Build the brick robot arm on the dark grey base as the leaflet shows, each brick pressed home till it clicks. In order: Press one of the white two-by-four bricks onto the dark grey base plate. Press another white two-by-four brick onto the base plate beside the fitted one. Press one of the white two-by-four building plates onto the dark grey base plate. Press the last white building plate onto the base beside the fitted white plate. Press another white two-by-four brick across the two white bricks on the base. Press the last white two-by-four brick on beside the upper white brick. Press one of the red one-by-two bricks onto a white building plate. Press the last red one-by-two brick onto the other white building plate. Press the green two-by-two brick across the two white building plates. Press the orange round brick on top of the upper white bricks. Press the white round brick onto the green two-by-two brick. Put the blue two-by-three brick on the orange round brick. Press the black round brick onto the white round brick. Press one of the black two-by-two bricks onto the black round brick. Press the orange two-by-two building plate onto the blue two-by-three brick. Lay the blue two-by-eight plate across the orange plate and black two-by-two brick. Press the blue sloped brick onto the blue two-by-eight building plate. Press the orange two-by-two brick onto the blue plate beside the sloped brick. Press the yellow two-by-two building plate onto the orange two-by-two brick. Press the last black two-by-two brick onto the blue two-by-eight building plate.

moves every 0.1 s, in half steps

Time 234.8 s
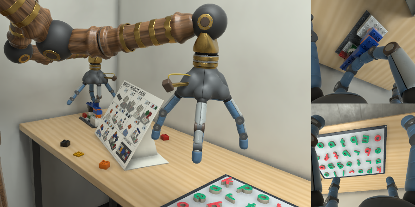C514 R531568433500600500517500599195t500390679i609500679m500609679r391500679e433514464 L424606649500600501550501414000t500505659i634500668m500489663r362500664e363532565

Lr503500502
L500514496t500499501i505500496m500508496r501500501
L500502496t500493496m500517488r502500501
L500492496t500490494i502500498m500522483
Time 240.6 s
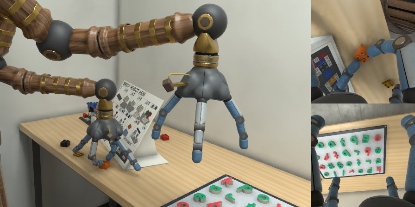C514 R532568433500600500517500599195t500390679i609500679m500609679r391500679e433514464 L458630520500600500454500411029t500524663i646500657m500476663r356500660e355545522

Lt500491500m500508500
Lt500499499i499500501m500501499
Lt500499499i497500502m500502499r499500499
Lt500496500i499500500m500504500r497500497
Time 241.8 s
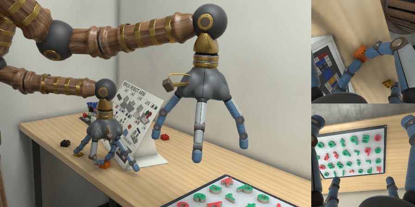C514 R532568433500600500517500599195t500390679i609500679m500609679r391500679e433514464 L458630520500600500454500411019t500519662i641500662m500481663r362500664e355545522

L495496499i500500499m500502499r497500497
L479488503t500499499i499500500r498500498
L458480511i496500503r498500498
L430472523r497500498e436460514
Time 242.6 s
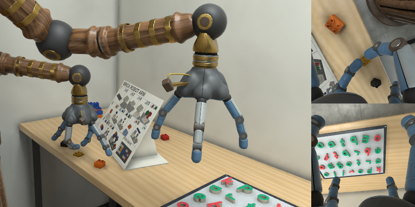C514 R531568433500600500517500599195t500390679i609500679m500609679r391500679e433514464 L430619532500600500454500411012t500516662i639500663m500484662r362500664e331528525

L405464556500498500500t500500501m500499500e426424504
L411464562500492500500t500498499i500499500m500502498r496500496e433426497
L422466560500488500500t500500499i502500499m501500500r495500496e447436492
L456480535500492500500t500498499i499500501m500503499r497500497
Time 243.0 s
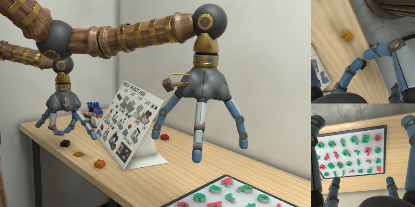C514 R532568433500600500517500599195t500390679i609500679m500609679r391500679e434514464 L413612545500600500460500409010t500515662i645500659m500485662r359500662e316511525

Li495500504r499500499
Li493500506m500502499r501500501
L501498497500500500500i494500505
L511492491t500503501i498500501m500497501r497500497
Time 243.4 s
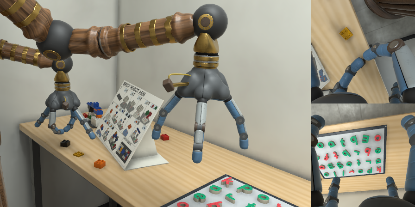C514 R532568433500600500517500599195t500390679i609500679m500609679r391500679e434514464 L413611545501600500460500408007t500514662i638500664m500487661r360500663e315510524

L527486482t500510501i504500497m500489502r496500496
L552492467500510500500t500515501i508500493m500484502r495500496
L576502455500524500500t500512500m500486501r495500496
L579508456501542502500r495500496e564556562
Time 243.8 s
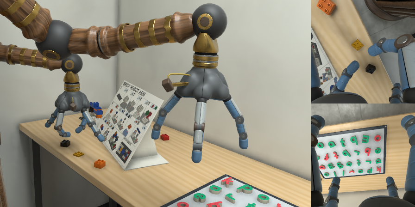C514 R531568433500600500517500599195t500390679i609500679m500609679r391500679e434514464 L426611537501600500448500414037t500528663i642500661m500472663r358500661e322519528

L572510460501556502500t500502500i505500496r495500496e566544580
L565514461500562500500i505500496m500499500e566536577
L562516463499562498500e570536568
L566518459499554498500e576542550
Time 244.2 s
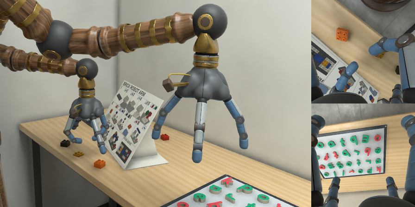C514 R532568433500600500517500599195t500390679i609500679m500609679r391500679e433514464 L442614529500600500415500447040t500530663i645500658m500470663r356500660e338528544

L570522457500542500500e582548528
L559522465500524500500
L539520475
L516512488
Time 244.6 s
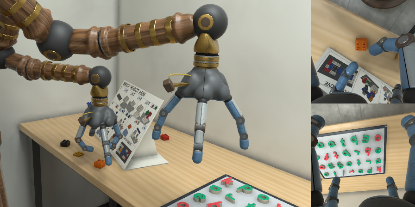C514 R532568433500600500517500599195t500390679i609500679m500609679r391500679e433514464 L453619522499600500408499461040t500530663i646500658m500470663r356500660e352536547

L502502496
hold
hold
L476498486502486499500t500498500m500502500
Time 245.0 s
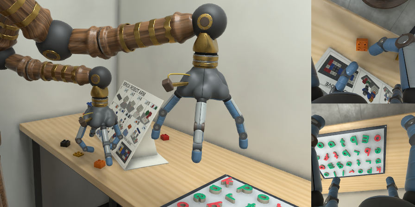C514 R531568433500600500517500599195t500390679i609500679m500609679r391500679e433514464 L453619522500600500409500459040t500529663i646500658m500470663r356500660e353537546

L455498475502472499500t500498499m500503498
L449498472500456500500t500492495i497500502m500513492r501500500
L455496475500442500500t500497500i500500499m500504500r498500498
L493498492500436500500t500494497i497500502m500508496r499500499e485510439
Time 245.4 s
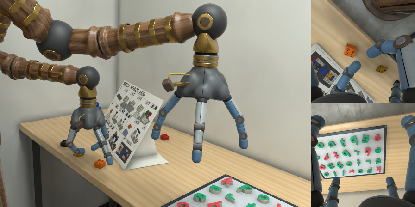C514 R531568433500600500517500599195t500390679i609500679m500609679r391500679e433514464 L443619517500600500430500428026t500524661i644500659m500478660r359500662e343534538

L533500513500438500500t500502503i502500498m500496504r495500495e521530441
L550500522500452500500t500498499i500500501m500504498r497500497
L547500521500468500500t500493496i497500503m500512493r501500500
L526500513500484500500t500501502i501500499m500497503r497500497
